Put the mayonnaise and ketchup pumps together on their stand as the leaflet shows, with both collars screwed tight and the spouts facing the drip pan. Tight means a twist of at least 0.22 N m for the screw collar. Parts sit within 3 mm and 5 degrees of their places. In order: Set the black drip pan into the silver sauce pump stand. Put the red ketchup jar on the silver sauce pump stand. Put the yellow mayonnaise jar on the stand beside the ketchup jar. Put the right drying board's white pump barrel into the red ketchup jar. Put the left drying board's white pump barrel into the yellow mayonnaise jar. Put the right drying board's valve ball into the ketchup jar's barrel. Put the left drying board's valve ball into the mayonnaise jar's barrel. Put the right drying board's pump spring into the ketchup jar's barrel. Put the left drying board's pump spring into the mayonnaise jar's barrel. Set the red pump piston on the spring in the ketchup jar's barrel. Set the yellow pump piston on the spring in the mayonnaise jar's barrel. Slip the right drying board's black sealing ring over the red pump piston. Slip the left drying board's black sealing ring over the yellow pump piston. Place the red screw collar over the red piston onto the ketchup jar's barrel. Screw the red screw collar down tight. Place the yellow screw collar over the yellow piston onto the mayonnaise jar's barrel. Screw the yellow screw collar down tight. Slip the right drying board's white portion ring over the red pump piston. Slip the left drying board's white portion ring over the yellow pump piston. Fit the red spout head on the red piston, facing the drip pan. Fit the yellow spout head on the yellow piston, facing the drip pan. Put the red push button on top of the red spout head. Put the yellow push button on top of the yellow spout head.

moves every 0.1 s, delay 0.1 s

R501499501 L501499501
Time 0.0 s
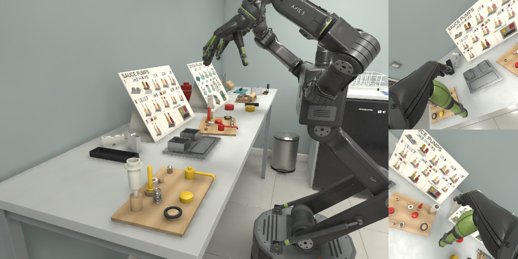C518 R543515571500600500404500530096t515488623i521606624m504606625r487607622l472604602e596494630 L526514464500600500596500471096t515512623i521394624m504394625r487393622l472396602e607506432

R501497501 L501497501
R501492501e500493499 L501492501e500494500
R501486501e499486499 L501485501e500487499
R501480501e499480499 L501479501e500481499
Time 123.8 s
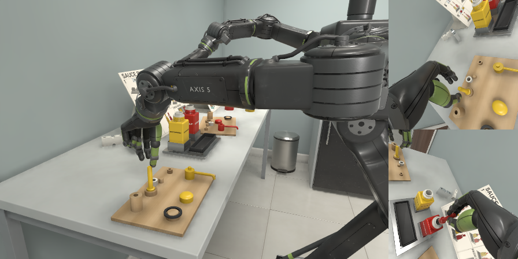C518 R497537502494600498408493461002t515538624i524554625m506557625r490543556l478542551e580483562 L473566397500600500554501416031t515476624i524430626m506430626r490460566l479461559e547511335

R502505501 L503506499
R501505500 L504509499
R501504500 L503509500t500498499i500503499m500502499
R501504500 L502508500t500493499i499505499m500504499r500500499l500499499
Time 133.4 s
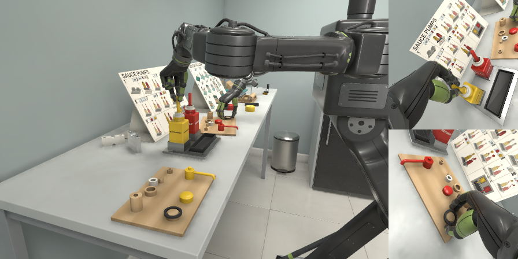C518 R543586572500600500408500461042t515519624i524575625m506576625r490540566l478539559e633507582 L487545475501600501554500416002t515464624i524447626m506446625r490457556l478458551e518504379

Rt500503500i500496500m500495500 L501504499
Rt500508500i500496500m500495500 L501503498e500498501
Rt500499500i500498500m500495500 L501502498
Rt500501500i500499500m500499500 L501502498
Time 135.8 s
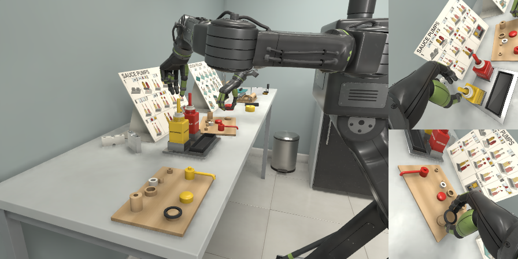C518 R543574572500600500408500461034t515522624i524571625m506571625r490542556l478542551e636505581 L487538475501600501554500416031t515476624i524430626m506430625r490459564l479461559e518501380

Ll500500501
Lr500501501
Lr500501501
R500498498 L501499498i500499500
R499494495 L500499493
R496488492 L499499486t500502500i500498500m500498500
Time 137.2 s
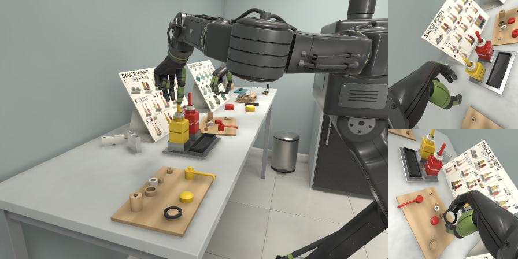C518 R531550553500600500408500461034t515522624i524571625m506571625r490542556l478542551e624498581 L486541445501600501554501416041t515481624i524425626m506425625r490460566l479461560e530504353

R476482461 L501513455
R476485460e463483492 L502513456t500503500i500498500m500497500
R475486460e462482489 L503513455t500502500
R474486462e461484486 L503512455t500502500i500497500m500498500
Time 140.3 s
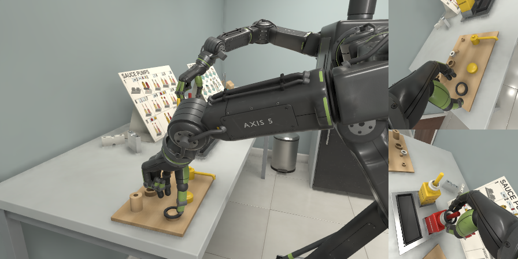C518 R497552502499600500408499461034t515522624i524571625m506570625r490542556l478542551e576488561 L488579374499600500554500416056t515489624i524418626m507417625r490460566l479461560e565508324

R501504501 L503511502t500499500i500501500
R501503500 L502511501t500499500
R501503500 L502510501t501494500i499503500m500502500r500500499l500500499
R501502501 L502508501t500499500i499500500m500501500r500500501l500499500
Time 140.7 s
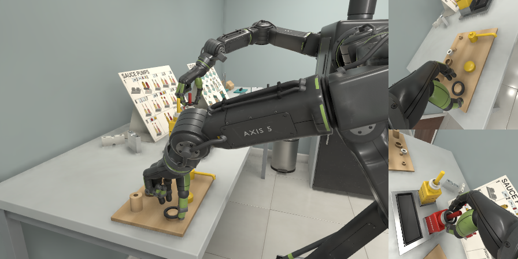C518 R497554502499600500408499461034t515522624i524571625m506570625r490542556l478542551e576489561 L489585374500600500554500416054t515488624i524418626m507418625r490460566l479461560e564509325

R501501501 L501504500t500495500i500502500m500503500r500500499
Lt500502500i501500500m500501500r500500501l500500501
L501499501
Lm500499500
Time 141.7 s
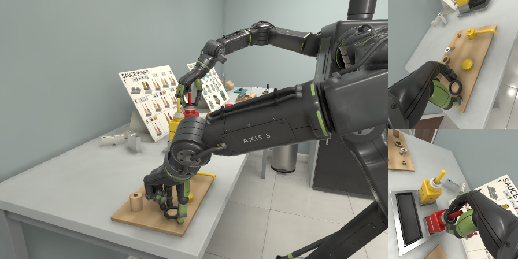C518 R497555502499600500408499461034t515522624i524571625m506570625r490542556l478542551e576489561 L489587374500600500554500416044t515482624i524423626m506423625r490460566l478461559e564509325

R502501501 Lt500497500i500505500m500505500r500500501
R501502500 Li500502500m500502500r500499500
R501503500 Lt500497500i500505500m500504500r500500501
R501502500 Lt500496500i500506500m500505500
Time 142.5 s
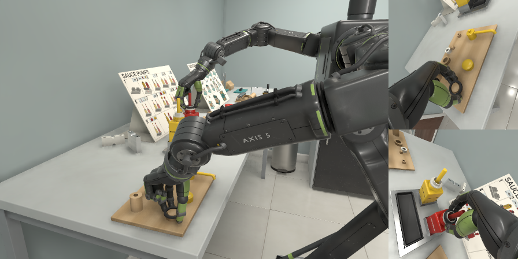C518 R496557501499600500408499461034t515522624i524571625m506570625r490542556l478542551e575490561 L489587374500600500554500416035t515479625i524429626m506429626r490460566l478461559e564509325

Li499505499
Lt501489498i499507499m500505499r500500497l501499497
Lm500506498r500500497
Rt500507499i499496499m500497499r500501500 L501498501r500500497l501500498
Rt500502500i500499500m500499500 L502497501r500500497l500500498
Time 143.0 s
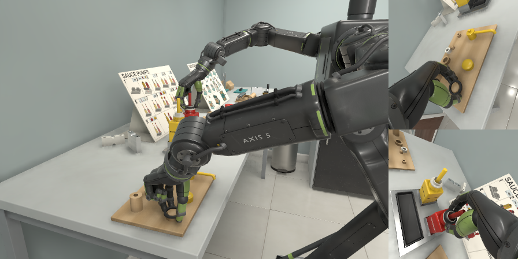C518 R497557501499600500408499461034t515522624i524571625m506570625r490542556l478542551e575490561 L489587374500600500554500416033t515478624i524429626m506429625r490460562l479460556e564509325

Rt500499500i500501500m500501500r500499500 L502496501
Rt500497500i500503500m500503500r500499500 L502495501r500500497l500500498
Rt500500499i500501500m500501500 L501494501
R501498500t500498500i500502500m500502500 L501493501r500499497l500499498
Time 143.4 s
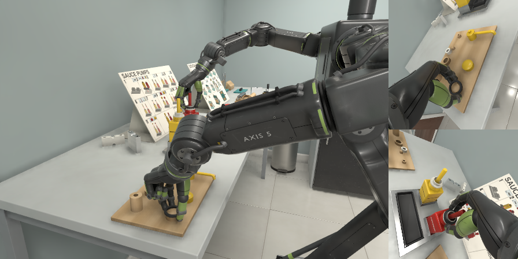C518 R497557502499600500408499461037t515520624i524573625m506572625r490542556l478542551e575490561 L489586374500600500554500416033t515478624i524429626m506430625r490460560l479460554e564509325

R501496500t500491500i500509500m500510500r500500503l500499501 L501492500
R501492500r500499503l501497503 L501489500
R501488500r500499507l501498506 L501487501
R501483501i500503500l501499504 L502486501m500504499r499499499l500499499
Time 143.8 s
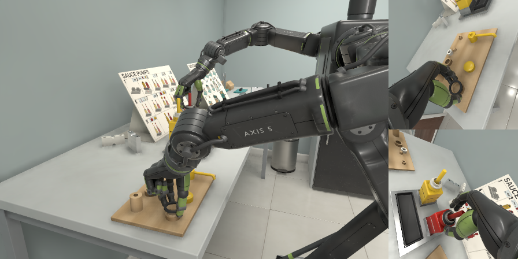C518 R496555501499600500408499461054t515512624i524581625m506581625r490541559l478540553e575489561 L489582374499600500554500416033t515478624i524429626m506430625r490459557l479459552e565508324

R501479502l500500502 L502486500
R502475502r500500502l500500502e503487498 L501485500
R502474501r500500502 L501486500r500498499
R501475500r500500502 L501489501
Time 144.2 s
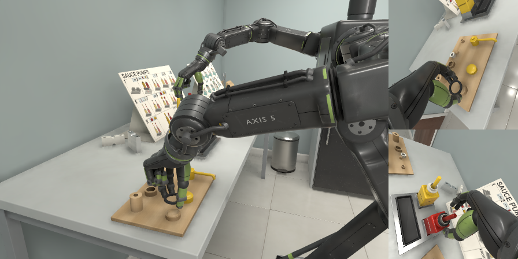C518 R496546502499600500408499461057t515511624i524583625m506583625r490540564l478540557e577485561 L489576374499600500554500416033t515478624i524429626m506429625r490458556l478458551e567507323

R501479500r500500502l500500502 L501492501
R501488501 L501495501
R501495501
Rl501499501
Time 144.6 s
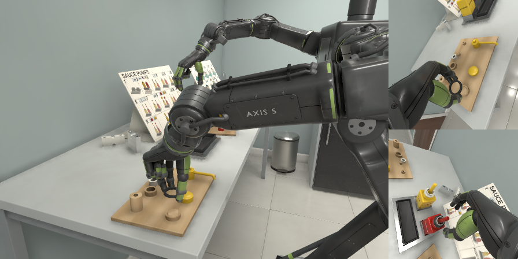C518 R496539501499600500408499461057t515511624i524583625m506583625r490540566l478540559e578483560 L489574374500600500554500416033t515478624i524429626m506429625r490457556l478458551e567507323

hold
R502499501 L501497501
R505499506500501500500 L501494504
R508498513 L501490508
R513497523500503500500 L502484515
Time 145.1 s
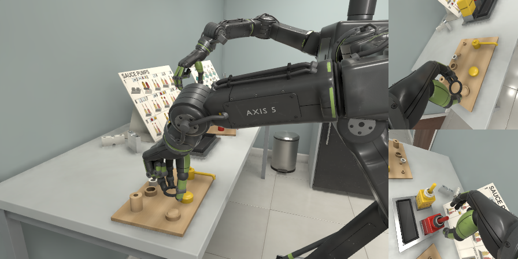C518 R497539503499600500408499462057t515511624i524583625m506583625r490540566l479539560e580483562 L489573375500600500554500416033t515478624i524429626m506429625r490457556l478458551e567507323

R517497530500504500500m500501500 L502478521
R521499537500505499500e528501519 L501473526
R523501542500507499500t500499500i500501500e532502520 L500469529
R523504544500509500500e533505519 L501469531
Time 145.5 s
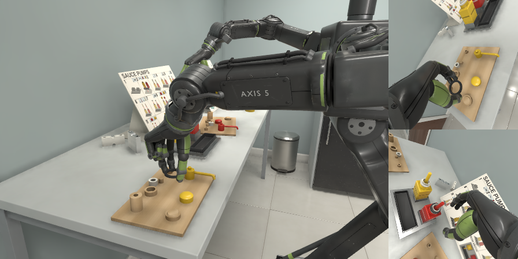C518 R504538516500600500405500468057t515511624i524583625m506583625r490540566l479539560e592484570 L489563384500600500554500416033t515478624i524429626m506429625r490457556l478458551e564507325

R521507544500509500500t500498500i500502500m500501500 L502470531
R521508545500510499500 L501472534
R521507545500510499500m500502500 L501474537e476498512
R520507546501510500500 L500480540500500499500e474496514
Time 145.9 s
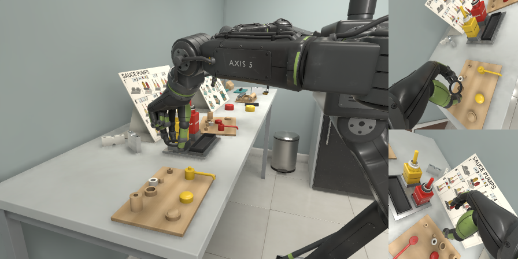C518 R513541535500600499402500482060t515509624i524585625m506584625r490540566l479539560e606488577 L489551398500600500554500416033t515478624i524429626m506429625r490457556l478458551e556507328

R520508546501510500500t500499500i500501500m500502500 L500484542
R520509544500510500500 L499488543
R521509544500510500500t500498500i500502500 L498489543501500500500
R521509544500511500500m500501500 L498489544
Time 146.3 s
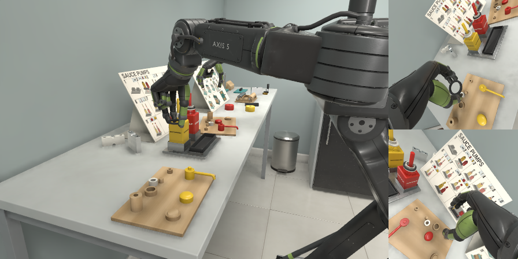C518 R522545555500600500400500497062t515508624i524585625m507586625r490540566l479539560e620494581 L489545416501600500554499416033t515478624i524429626m506429625r490457556l478458551e544506337

R521509544500511500500t500498500i500502500m500501500 L499489543e471495526
R521509545500510500500 L499489543e473493529
R522510545501510500500t500498500m500502500 L498491543e474494531
R521509543501510500500i500501500 L498491543
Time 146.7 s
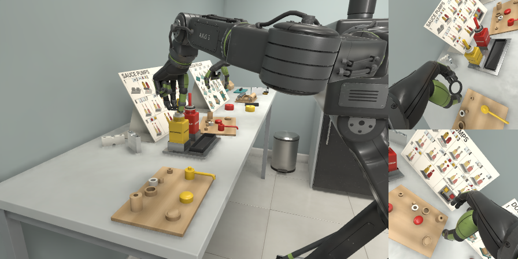C518 R529549572500600499401500511065t515507624i524587625m507587625r490540566l479539560e629498582 L488541433501600500554500416033t515478624i524429626m506429625r490457556l478458551e535505346

R520509543500510500500i500501500 L498490543501500500500
R520508543500510500500 L499489543
R520508543501510500500t500499500i500502500m500501500 L499490542
R521507543501511500500 L499489542
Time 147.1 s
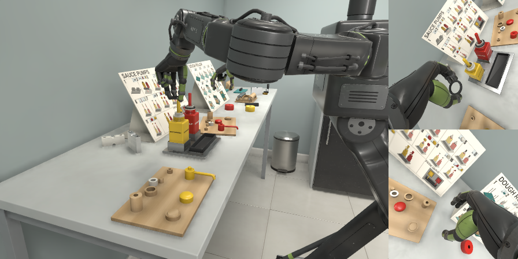C518 R539554593500600500404500527068t515505624i524588625m507588625r490540566l479539560e640504581 L487537454501600501554500416033t515478624i524430626m506429625r490457556l478458551e523502364

R521507544500511500500t500498500m500502500 L499491540501500500500
R520508544500510500500 L501499535e489495533
R519509544501510500500i500501500 L503508527
R516514543501509500500 L504514517500500500500
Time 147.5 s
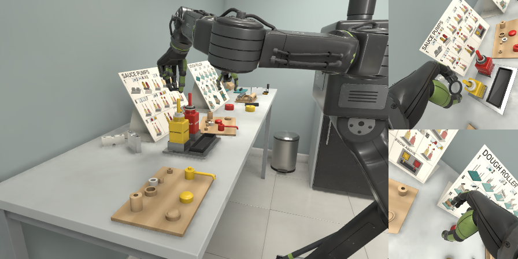C518 R547558611500600499408500540071t515504624i524590625m507590625r490540566l479539560e642505580 L486535469502600501554500416033t515478624i524430626m506429625r490457556l478458551e519500376

R512520541500508499500 L504519508
R507524536500506500500 L502519503
R504526529501504500500 L501519499
R503524520501503500500 L501519498
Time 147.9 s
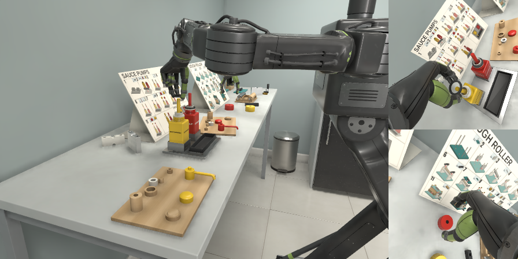C518 R552566629500600499414501551072t515503624i524590625m507590625r490540566l479539560e638504581 L487543475502600501554500416033t515478624i524430626m506429625r490457556l478458551e518503380

R502520511 L501519498
R502516505e489499501 L500515499e499506501
R501512501e493499501 L501511499
R500505499 L501505499
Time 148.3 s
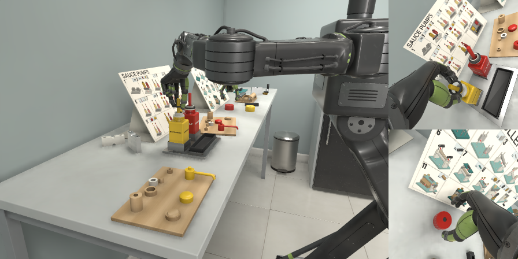C518 R553577636500600499415501553072t515503624i524590625m507590625r490540566l479539560e632505582 L487551475502600501554500416033t515478624i524430626m506429625r490457556l478458551e518507380

hold
R501498498
hold
hold
hold
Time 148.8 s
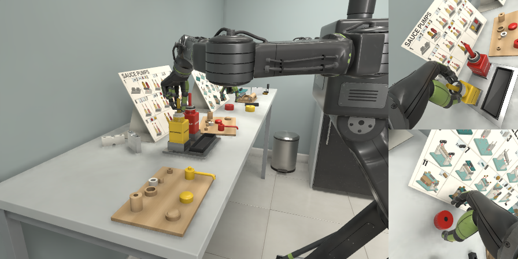C518 R553578635500600500415500553072t515503624i524590625m507590625r490540566l479539560e632505582 L487552475502600501554500416033t515478624i524430626m506429625r490457556l478458551e518508379

R501498497 L500499497
R500498496 L500500496
hold
hold
hold
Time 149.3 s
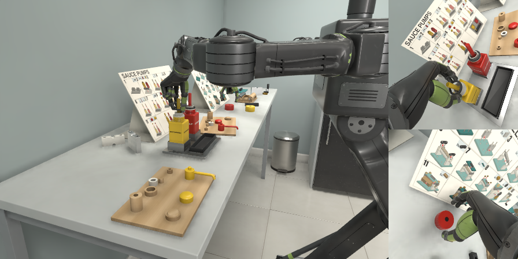C518 R553578635500600500415500553072t515503624i524590625m507590625r490540566l479539560e632505582 L487552474502600501554500416033t515478624i524430626m506429625r490457556l478458551e518508379

R501502499 L501500499
R502507499 L501501499
R503510499 L501502500
R502510500t500502500i500499500m500499500 L502502500
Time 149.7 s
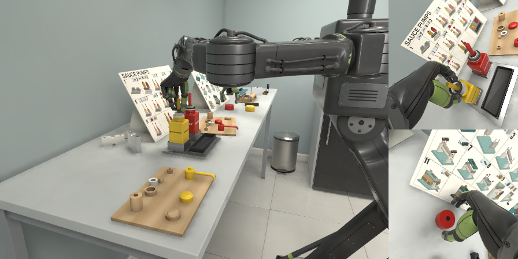C518 R553581635500600500415500553072t515503624i524590625m507590625r490540566l479539560e632506582 L487553475502600501554500416033t515478624i524430626m506429625r490457556l478458551e518508379

R502511499t500501500i500498500 L502502499
R501510498t500503500i500499500 L502502498
R501509498t500507500i499497500m500497500r500500499l500500499 L501502498
R501507499t500501500i500498500m500498500r501500500l500501500 L500501499
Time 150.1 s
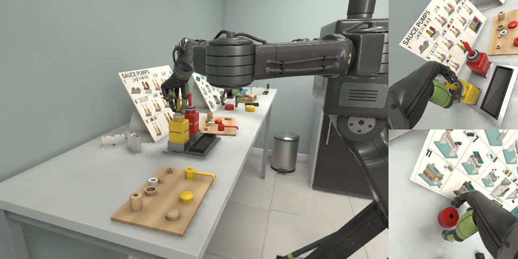C518 R553586635500600500415500553067t515507624i524589625m507589625r490540566l479539560e630507582 L488554475502600501554500416033t515478624i524430626m506429625r490457556l478458551e518509379

R501504499i500499500r500500501l500501500 L500500499
Rr500500501l500500501
hold
hold
Rt500504500i500498500m500499500r500500499l500500499 Lt502484497i498509498m500506499
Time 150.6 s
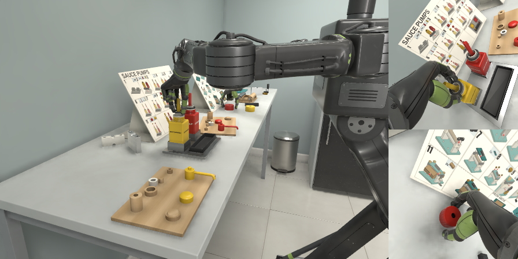C518 R553588635500600500415500553067t515506624i524588625m507588625r490540567l479539560e629507582 L488555475502600501554500416033t515478624i524430626m506429625r490457556l478458551e518509379

R500498498t501509500i500496500m500496500r500500498l500500498 L501499498t502482495i498510497m500507498
Rt500506500i500494500m500495500r500500499l500500499 L501500498t502481495i498511497m500508498
Rt500505500i500495500m500495500
Rt500503500i500495500m500495500r500500501l500500501 L501501498
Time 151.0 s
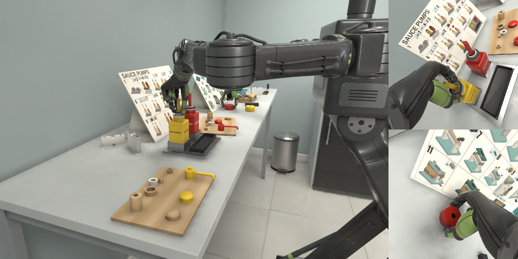C518 R553588635500600500415500553055t515513624i524582625m507583625r490540565l479539559e629507582 L488555475502600501554500416032t516477624i524430625m506429625r490457556l478458551e518509379

Rt500504500i500495500m500495500 L501502498
Rt500504500i500495500m500495500 L501502499
Rt500499500i499500500m500490500 L501501499
Rt500504500i500499500m500499500 L501501499
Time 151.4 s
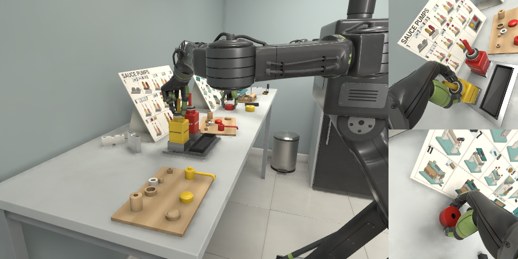C518 R553588635500600500415500553049t515514624i524579625m506578625r490540566l479539560e629507582 L488556475502600501554500416032t516477624i524430625m506429625r490457556l478458551e518510379

Rt501512499i499496500m500498499r500500497l500500498
Rt501520497i500492499m500496498l501500497
Rm500494498r500500497
Rt501517497i499489498m499491498r500500497l501501497
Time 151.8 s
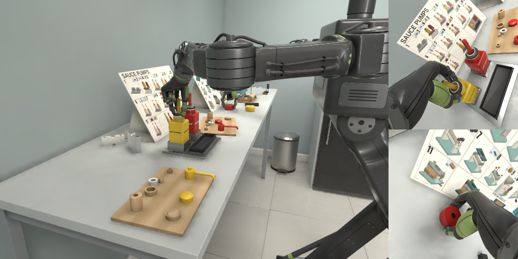C518 R553588635500600500415500553047t515517624i524579625m507579625r490540563l479539557e629507582 L488556475502600501554500416032t516477624i524430625m506429625r490457556l478458551e518510379

Rr500500497
Rl500500498 Lt501486497i499508498m500506498
R500497498i499490499r500500497l500500498 Lt500495499i500503499m500502499
R500496498 Lt500501500i500499500m500499500
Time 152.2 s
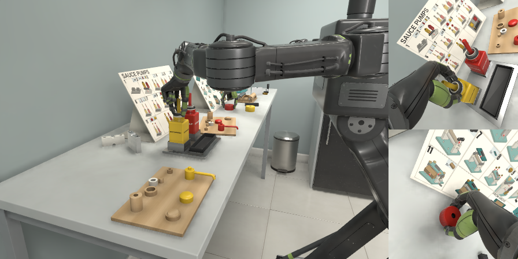C518 R553588635500600500415500553046t515516624i524578625m506578625r490540560l479540555e629507582 L488556475502600501554500416033t516477624i524429625m506429625r490457556l478458551e518510379

R500495498r500501497l500501498 Lt500503500i500497500m500497500
R501494498 Lt500501500i500499500m500499500
R501492499 L500498499t500502500i500498500m500497500
R501491499r500501499l500501498 L500497499t500509500i500491500m500491500r500501502l500501501
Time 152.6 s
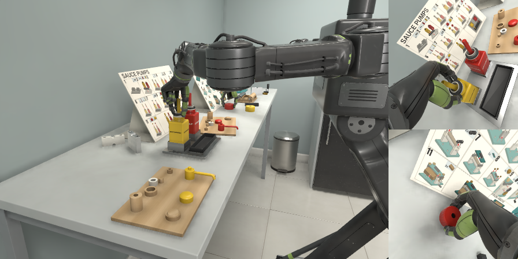C518 R553586635500600500415500553046t515517624i524578625m506578625r490541558l479541553e630507582 L488556475502600501554500416038t516480624i524427625m506427625r490457556l478458551e518510379

R501489499 L500493499i500490500m500490500r500503503l501503503
R501487499 L501489499t500508500r500502506l500501504
R501485499r499501499 L501482499r500501504l500501503
R500484498 L501478499r500500503l500499504
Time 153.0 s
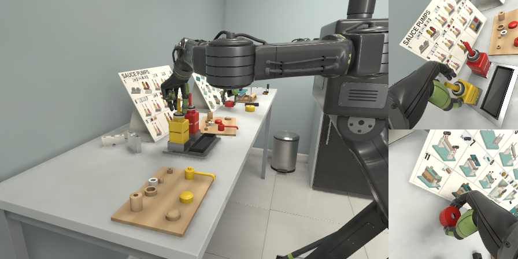C518 R553582635500600500415500553046t515517624i524578625m506578625r490542557l478541551e631506582 L487553475502600501554500416056t515489624i524418625m506417626r490460560l478460554e518509379

R500485498 L500474498r500500502l501501504
R501486498e500500500 L500473498r500500502l501501504e499485502
R501488498e502497500 L501476498r500500502e501490502
R501491498 L501482498r500500502e500491502
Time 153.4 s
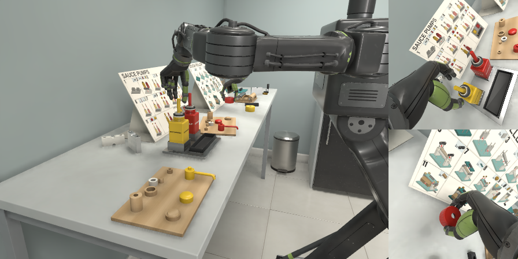C518 R553577635500600500415500553046t515517624i524578625m506578625r490542556l478542551e633505582 L487543475502600501554500416058t515490624i524417625m506417625r490459563l479461559e518504379

Re500499501 L501490499r500500502
Lr500500502
hold
hold
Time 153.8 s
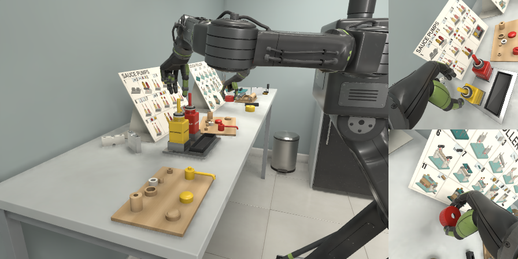C518 R553575635500600500415500553046t515517624i524578625m506578625r490542556l478542551e634505582 L487539475502600501554500416058t515490624i524417625m506417625r490460565l479461559e518501380

hold
L501499498
hold
L501499498
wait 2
R499494493501498500500 L500499494t500501500i500499500m500499500
R498489486501496500500 L498499489t500503500i500497500m500497500
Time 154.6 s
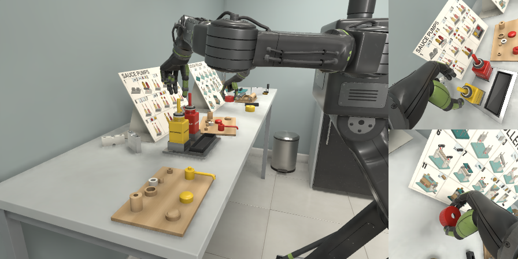C518 R553575635500600500415500553046t515517624i524578625m506578625r490542556l478542551e634505582 L487539474502600501554500416058t515490624i524417625m506417625r490460566l479461559e518501379

R496482479500493500500 L496499482
R493476472500490500500 L494499477t500505500i500494500m500495500
R491472465500488500500 L492502470t500505500i500495500m500495500
R490469460500486500500 L491505468501500499500t500505500i500495500m500495500
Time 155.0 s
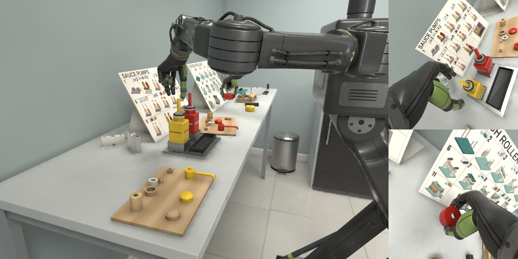C518 R551569627500600500410500544046t515517624i524578625m506578625r490542556l478542551e638504581 L486539468502600501554500416064t515493624i524414625m506414625r490460566l479461559e519502374

R489469459499485500500 L493506475504498496500
R488471459499485500500 L495506486507496493500
R487473459499485500500 L496505493509495492500
R488475459500485500500 L497505495510495492500t500501500i500499500m500499500
